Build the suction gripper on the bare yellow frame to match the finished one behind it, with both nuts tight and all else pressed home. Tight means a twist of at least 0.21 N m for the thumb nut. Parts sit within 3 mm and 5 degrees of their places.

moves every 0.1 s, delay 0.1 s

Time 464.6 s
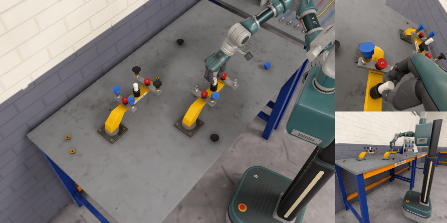C556 R547786490500600497411499455011t516533624i523560626m507558625r490543556l478542551e634723548

hold
hold
Rt501518494i499490497m499492496
Rt500499500i500499500m500499500
R500496497500499500500i500501500m500501500
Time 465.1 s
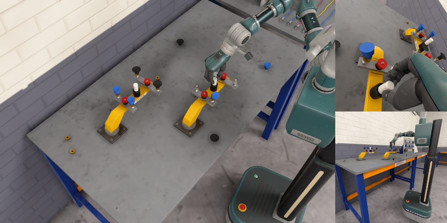C556 R547786490500600496411499455012t516532625i524561626m507558625r490543556l478542551e635723548

R500497498t500499500i499502500m500502500
Rt500500499m500503499
R500498499t501499500i500503500m500503500
R500492499500501500500t500493499i500507499m500508500r500499502l501498502
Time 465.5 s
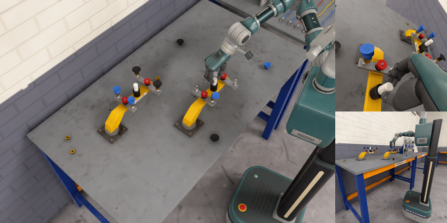C556 R547785489500600496411499454018t516529624i523563626m507561625r490543556l478542551e635723548

R501485497501501501500t500487499i500512499m500513500r501497504l501498503
R502477489505499503500t499489500m500512500r500498506l500498505
R503473478510497505500t499495500i501506500m499507500l500499504e492476491
R504476462518495509500e480464484
